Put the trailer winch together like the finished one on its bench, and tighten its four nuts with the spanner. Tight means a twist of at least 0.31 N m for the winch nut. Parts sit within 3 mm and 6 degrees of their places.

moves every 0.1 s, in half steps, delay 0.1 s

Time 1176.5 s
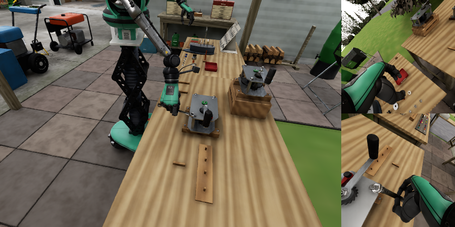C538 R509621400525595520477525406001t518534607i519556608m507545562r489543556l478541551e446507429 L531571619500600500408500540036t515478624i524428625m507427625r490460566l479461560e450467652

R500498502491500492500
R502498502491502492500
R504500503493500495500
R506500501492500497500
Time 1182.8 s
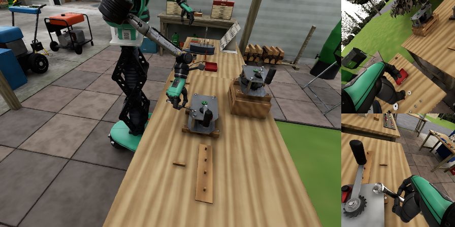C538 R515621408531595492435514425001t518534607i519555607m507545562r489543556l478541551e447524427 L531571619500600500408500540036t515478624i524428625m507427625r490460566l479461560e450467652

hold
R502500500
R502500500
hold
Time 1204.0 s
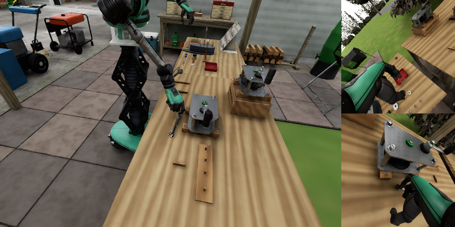C538 R508644434488598512569517430039t515510615i515584616m506543574r490540566l479539559e447525427 L531571619500600500408500540036t515478624i524428625m507427625r490460566l479461560e450467652

R504508499
R504508499
R502510498
R502510498
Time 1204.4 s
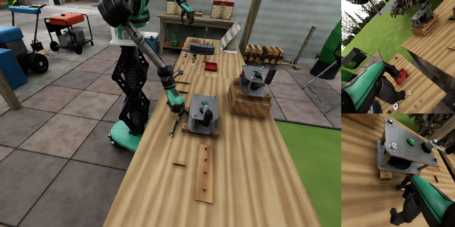C538 R508645434488598512569517430039t515510615i515584616m506543574r490540566l479539559e447527427 L531571619500600500408500540036t515478624i524428625m507427625r490460566l479461560e450467652

R502510500
R502510500
R500510500
R498498502
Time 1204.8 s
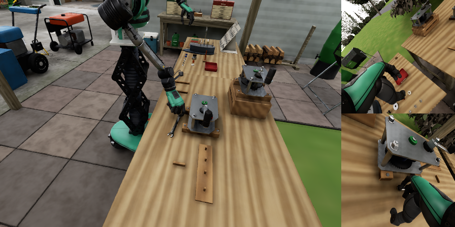C538 R509647433488599512569517430038t515510615i515583616m506543574r490540566l479539559e447530427 L531571619500600500408500540036t515478624i524428625m507427625r490460566l479461560e450467652

Ri500502501
hold
hold
hold
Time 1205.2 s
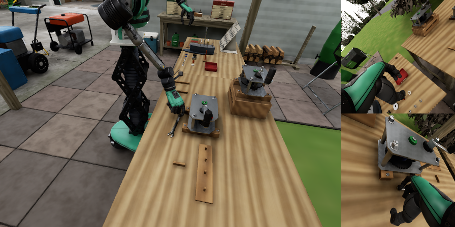C538 R509647433488599512569517430039t515510615i515584616m506543574r490540566l479539559e447529427 L531571619500600500408500540036t515478624i524428625m507427625r490460566l479461560e450467652

R500500500
hold
R498502500
R493502503502502500500
R488502508500504500500
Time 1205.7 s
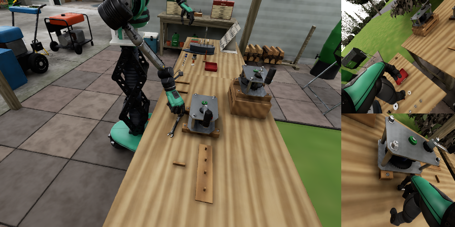C538 R509647433488599512569517430039t515510615i515584616m506543574r490540566l479539559e447529427 L531571619500600500408500540036t515478624i524428625m507427625r490460566l479461560e450467652

R483502513500506500500
R479502516500510500500
R474502518500512500500
R470500517500514500500
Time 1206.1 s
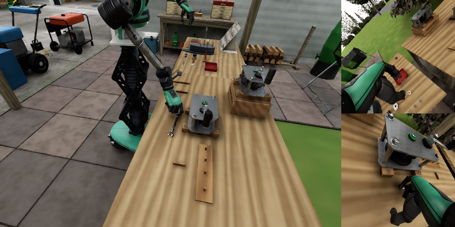C538 R506648436489598513566517427039t515510615i515585616m506543574r490540566l479539559e447529427 L531571619500600500408500540036t515478624i524428625m507427625r490460566l479461560e450467652

R469500515500516500500
R470500511500518500500
R468500506500518502500
R465500502502520502500
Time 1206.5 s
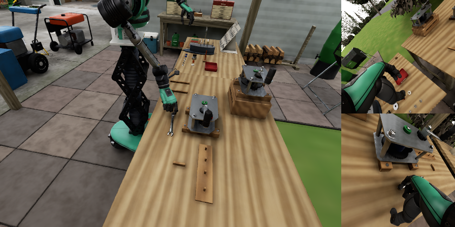C538 R500648439491599514557517420039t515510615i515585616m506543574r490540566l479539559e447527427 L531571619500600500408500540036t515478624i524428625m507427625r490460566l479461560e450467652

R466500498502520500500
R467500494500520500500
R467500492500518500500
R470500488500518500500i501499500
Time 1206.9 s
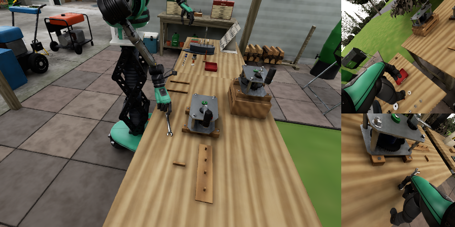C538 R493648439492598516545518413039t515510615i515585616m506543574r490540566l479539559e447525427 L531571619500600500408500540036t515478624i524428625m507427625r490460566l479461560e450467652

R470500484500516500500
R471500482500516502500
R473500481500516502500
R475500479500516500500i499501500
